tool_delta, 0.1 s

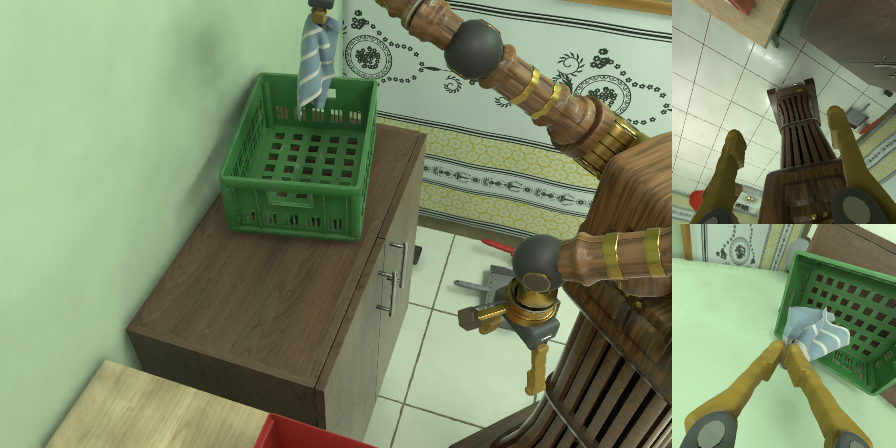R -43 621 1181, -12 84 53, -12 51 -85, 2. L 248 816 512, 0 100 0, -43 0 90, 100. Camera 1048, -1 72 69, 100 1 0

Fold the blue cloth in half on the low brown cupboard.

R500500500500500500498 L500500500500500500500
